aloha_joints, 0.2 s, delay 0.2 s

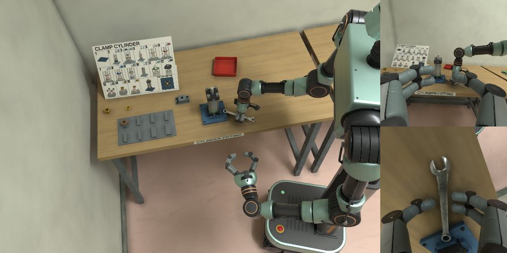R joints 6 1 74 1 -78 -81, 447 -240 856, 4 1 -100, 16 99 1, 26, tips 0 -22 129, 12 21 131, -12 21 130. L joints -11 11 83 114 -73 -20, 422 95 1080, 37 -92 11, -93 -37 0, 29, tips 0 24 129, 12 -23 131, -12 -23 131. Torso joints 943. Base. Camera 371 761 2317, 19 -52 -84, -97 -21 -9
[-0.185, 0.190, 1.454, 1.982, -1.267, -0.351, 0.23, 0.000, 0.024, 0.129, 0.012, -0.023, 0.131, -0.012, -0.023, 0.131, 0.101, 0.011, 1.291, 0.020, -1.354, -1.419, 0.21, 0.000, -0.022, 0.129, 0.012, 0.021, 0.131, -0.012, 0.021, 0.130, 0.943, 0.000, 0.000, 0.000]

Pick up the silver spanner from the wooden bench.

[-0.185, 0.190, 1.454, 1.982, -1.267, -0.351, 0.23, 0.000, 0.024, 0.129, 0.012, -0.022, 0.131, -0.012, -0.023, 0.130, 0.104, 0.015, 1.283, 0.033, -1.375, -1.424, 0.21, 0.000, -0.022, 0.129, 0.012, 0.021, 0.130, -0.012, 0.021, 0.130, 0.943, 0.000, 0.000, 0.000]
